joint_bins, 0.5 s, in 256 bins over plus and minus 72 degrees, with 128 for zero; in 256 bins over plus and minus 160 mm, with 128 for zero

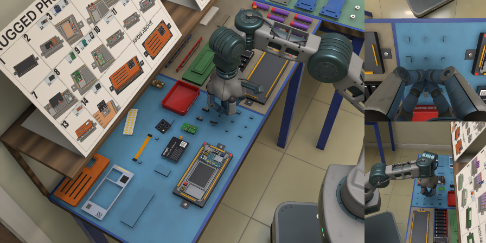R joints 111 -94 44 46 -63 90 26, 455 -222 56, 0 0 -100, 94 34 0, 4, tips 0 -10 158, 10 0 158, 0 14 159, -12 0 159. Torso joints 429. Base. Camera 434 551 1061, 12 -58 -81, -99 -10 -8

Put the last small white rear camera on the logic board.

80 181 96 184 149 116 139 0 128 128 128 128 128 128 128 128 128 128 128 128 128 128 128 128
